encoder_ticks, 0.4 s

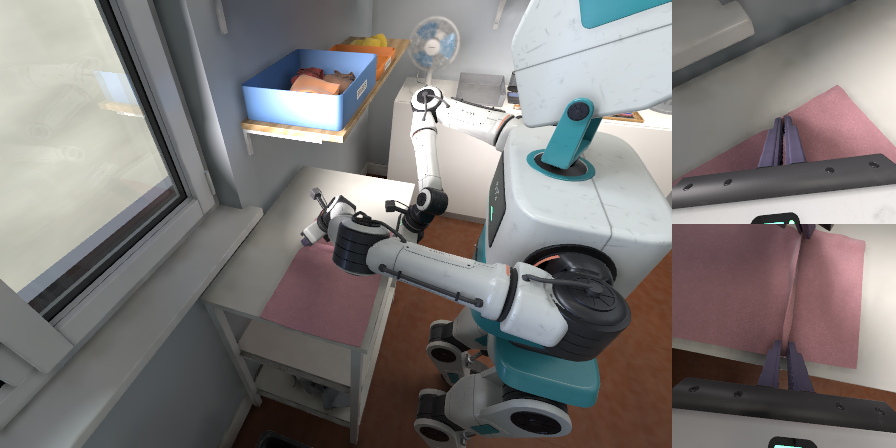R joints 94 29 -124 134 -137 73 114, 371 -110 799, 43 3 -90, 8 -100 0, 12. L joints 90 -5 -121 66 -116 42 71, 617 -103 801, 55 -23 -80, -37 -93 1, 5. Torso joints 333. Base. Camera 254 578 1545, 27 -70 -66, -94 -34 -2
3120,2382,633,3576,488,2880,3341,12,3069,1988,673,2798,729,2524,2861,5,333,0,0,2048

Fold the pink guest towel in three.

3119,2404,621,3585,472,2873,3335,6,3054,1958,677,2746,758,2536,2827,0,332,0,0,2048
